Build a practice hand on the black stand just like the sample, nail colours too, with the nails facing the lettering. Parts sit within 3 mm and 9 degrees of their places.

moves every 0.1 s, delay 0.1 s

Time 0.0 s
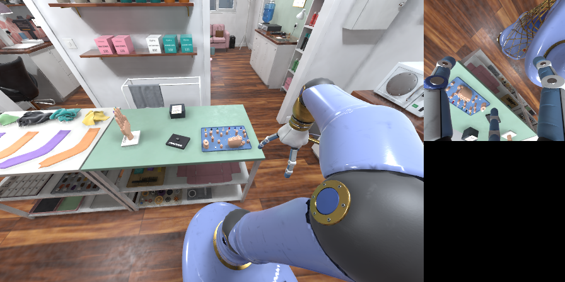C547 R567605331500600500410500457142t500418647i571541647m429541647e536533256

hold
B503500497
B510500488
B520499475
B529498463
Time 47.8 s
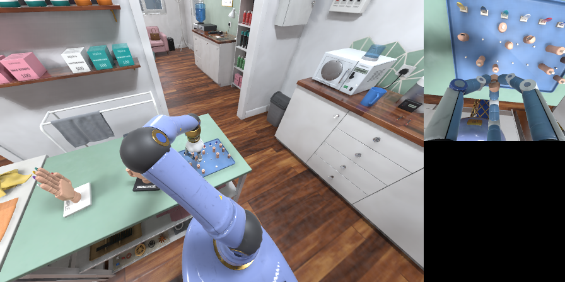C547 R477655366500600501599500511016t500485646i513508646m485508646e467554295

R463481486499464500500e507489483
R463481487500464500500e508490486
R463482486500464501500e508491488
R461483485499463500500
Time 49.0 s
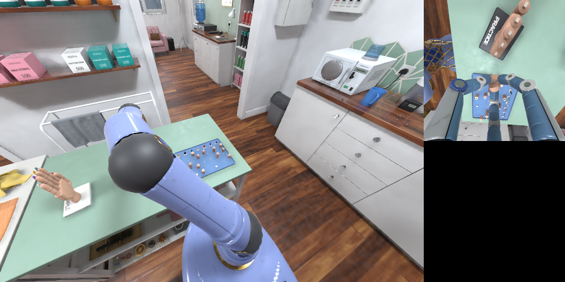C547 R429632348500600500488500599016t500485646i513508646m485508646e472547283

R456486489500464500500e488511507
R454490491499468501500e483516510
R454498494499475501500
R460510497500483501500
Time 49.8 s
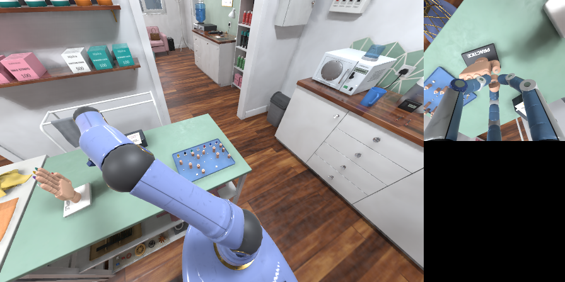C547 R399634343500600500428500570016t500485646i513508646m485508646e459561289

R499510500
R500505500
hold
hold
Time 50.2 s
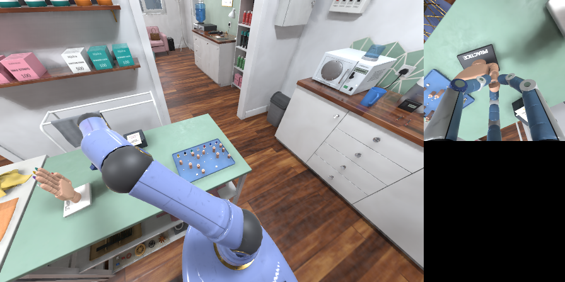C547 R398639343500600500428500570016t500485646i513508646m485508646e458562289

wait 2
R500501500500501500500
R499502499
R500503499
R500504500
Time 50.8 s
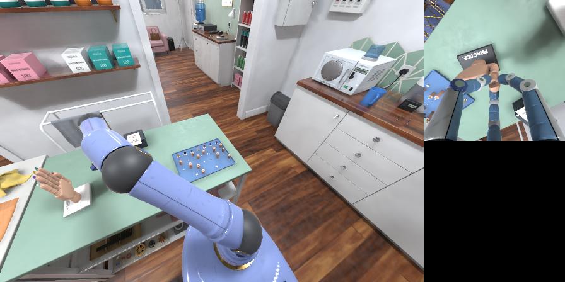C547 R398639343500600500429500570016t500485646i513508646m485508646e458563289

R500504500
R500504500
R500504500
R501504501
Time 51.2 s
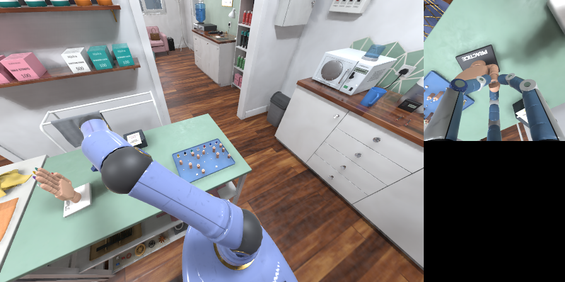C547 R398641343500600500429500570015t500485646i513508646m485508646e458563289

R500503501
R500501500
Rm512496495
hold
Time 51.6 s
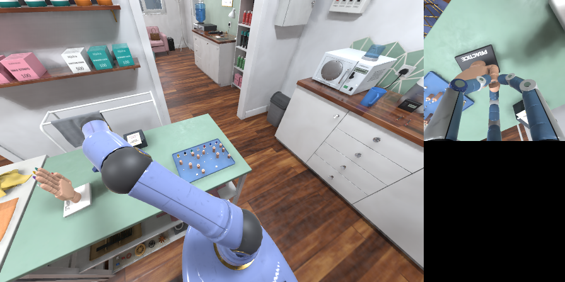C547 R398642343500600500429500570015t500485646i513508646m486508646e457563289

Rt500506498i492495496m509497496
Rt500502499i497498499m503498499
Rt500499500i500501500m499500500
Rt500499500i501501500m499500500
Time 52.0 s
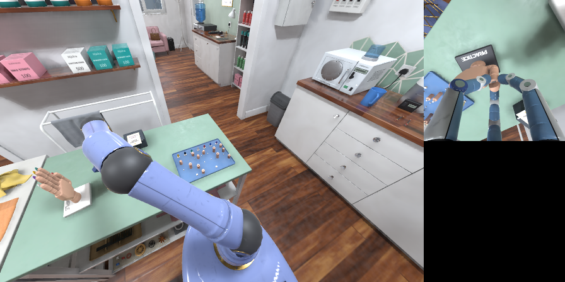C547 R398642343500600500429500570017t500484646i514508647m485508647e457563289

Rt500498500m498501500
Rt500498499i502501499m498501499
Rt500496500i504502500m496502500
Rt500496500i504502500m497502500
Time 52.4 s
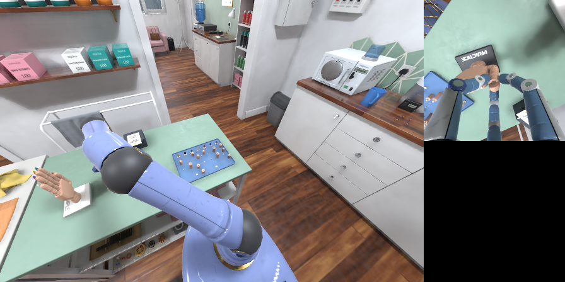C547 R398642343500600500429500570021t500482646i516509646m483509646e457563289

hold
Rt500498500
R500499500
R500494500i501500500
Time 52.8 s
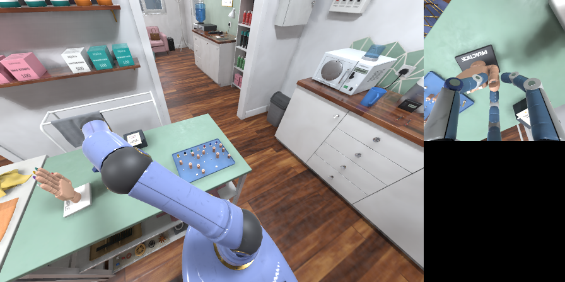C547 R398642343500600500429500570029t500478646i519511647m480511646e457563289

R501487500
R503479501
R508473504500501500500t500502500i497499500m502499500
R519475513500504499500t500504500i496498500m504498500
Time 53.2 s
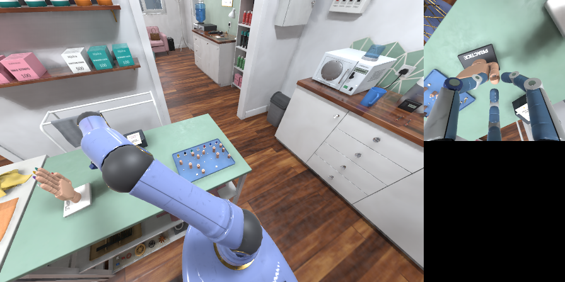C547 R399634343499600500429499571028t500478646i519511647m481511646e460561289

R530479522500508499500t500504500e512489504
R538486529500517500500t500503499i496497498m504498498e513489505
R543491532500526500500t500501500i499499500m501499500e513489507
R543498531500531500500t500502500i497498499m503498499e510492507
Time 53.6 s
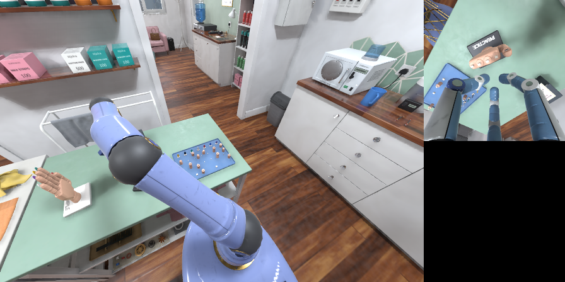C547 R412628353499600500443499582019t500482646i515508646m485509646e464557291

R540503528500534500500t500505498i493496497m506496497
R538507525500535499500t500500501i501501501m499501501
R537508525500535499500t500498501
R537510526500535500500
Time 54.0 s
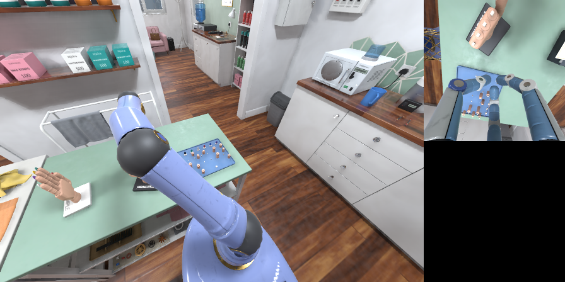C547 R428630364500600500488500599015t500484646i513507645m487507645e467554294

R537512526500534500500
R536514526500534500500
R536515526500535499500e496510513
R535516526500535499500e495512514
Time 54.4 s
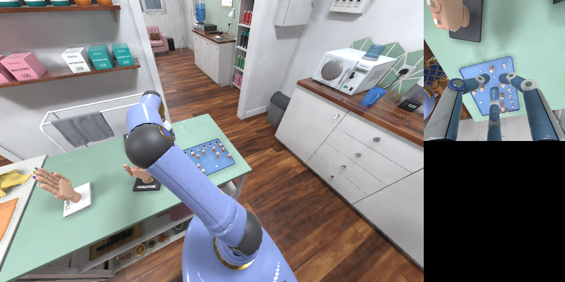C547 R443635375499600500537501593020t500482647i515509647m484509647e468555299

R535518526501535500500e496513517
R534518525501534500500
R534517524501534500500
R534517524500535500500
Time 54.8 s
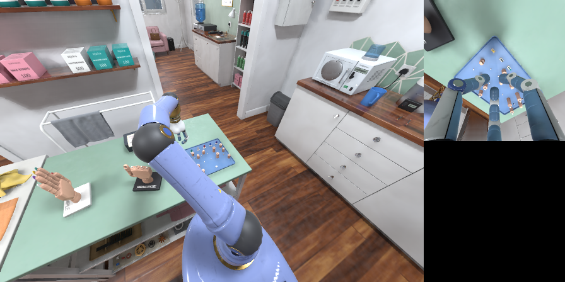C547 R457642386500600500578500563020t500482647i516509647m484509647e467561306

R535518524500535500500
R536519525501534500500
R537520527501532499500
R538523528500526500500e506524530
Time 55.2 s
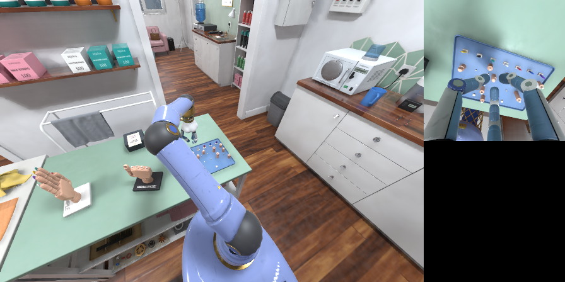C547 R474651398500600500599500512020t500482647i516509647m484509647e468569319

R537525527500520500500
R529524520501511500500
R519522513501505500500
R509518507
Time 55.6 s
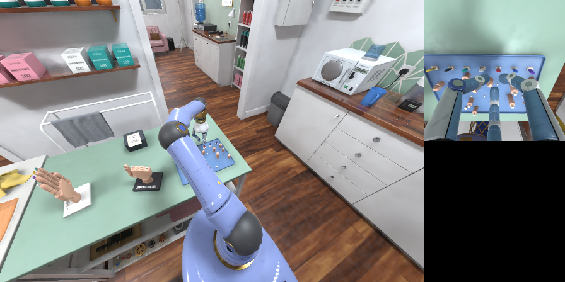C547 R486661406500600500600500493020t500482647i516509647m484509647e472578329

R504513503
R501507501
hold
hold
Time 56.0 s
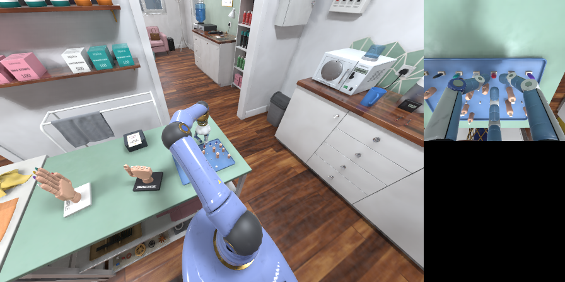C547 R487665407500600500600500492020t500482647i516509647m484509647e472580331

hold
R500504499
R500509499
R500514499
R500515500
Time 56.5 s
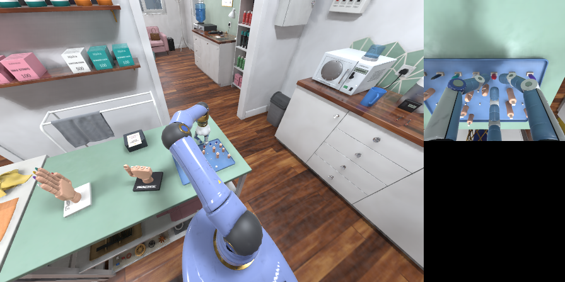C547 R487667407500600500600500492020t500482647i516509647m484509647e472580331

R500513500
R500509500
R500505500
hold
